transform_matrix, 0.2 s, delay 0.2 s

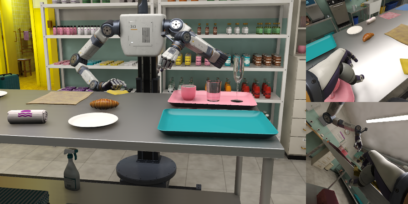R 339 -78 899, 54 70 -47, 7 52 85, 43, tips 14 7 125, 15 87 126, 6 43 75, -10 40 66, -21 39 60. L 470 175 1052, -7 -41 -91, -98 18 0, 32, tips 15 -14 124, 15 -79 125, 7 -44 74, -10 -40 66, -21 -39 60. Base. Camera 2134 417 1288, -96 -16 -24, -17 99 -1
right matrix: -0.839 0.075 0.539 0.339 0.495 0.518 0.697 -0.078 -0.227 0.852 -0.472 0.899; gripper: 0.043; thumb: 0.014 0.007 0.125; index: 0.015 0.087 0.126; middle: 0.006 0.043 0.075; ring: -0.010 0.040 0.066; little: -0.021 0.039 0.060
left matrix: -0.161 -0.984 -0.071 0.470 -0.894 0.176 -0.413 0.175 0.419 -0.003 -0.908 1.052; gripper: 0.032; thumb: 0.015 -0.014 0.124; index: 0.015 -0.079 0.125; middle: 0.007 -0.044 0.074; ring: -0.010 -0.040 0.066; little: -0.021 -0.039 0.060
base: 0.000 0.000 0.000

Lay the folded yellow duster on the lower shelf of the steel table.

right matrix: -0.833 0.094 0.545 0.340 0.512 0.504 0.695 -0.079 -0.210 0.858 -0.468 0.905; gripper: 0.039; thumb: 0.015 0.009 0.125; index: 0.015 0.083 0.126; ring: -0.010 0.040 0.067
left matrix: -0.161 -0.984 -0.071 0.470 -0.894 0.176 -0.413 0.176 0.419 -0.003 -0.908 1.052; gripper: 0.033; little: -0.022 -0.039 0.059
